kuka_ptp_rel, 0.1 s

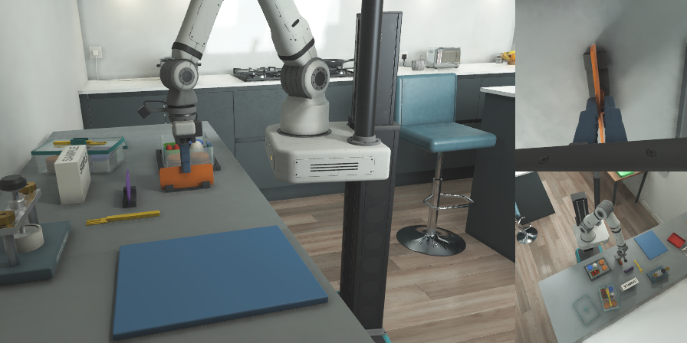R joints -34 25 127 1 28 24, 397 232 57, 0 0 -100, 18 -98 0, 7. Torso joints 552. Base. Camera 291 1267 383, -7 -95 -32, -100 7 -2

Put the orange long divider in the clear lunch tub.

GRIP(4.7)
